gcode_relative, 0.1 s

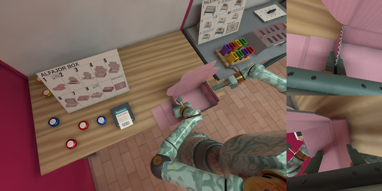R 434 -89 905, 8 71 -70, 3 -70 -71, 66. L 448 173 824, 56 0 -83, 0 -100 1, 3. Base. Camera 313 484 1636, 32 -17 -93, -39 -92 3

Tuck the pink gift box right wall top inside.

T1 G91 G1 X-0.5 Y7.3 Z-3.1 A-3.4 B-1.5 C-1.1 S66.1
T2 G91 G1 X0.0 Y0.0 Z0.0 A0.0 B0.0 C0.0 S4.3
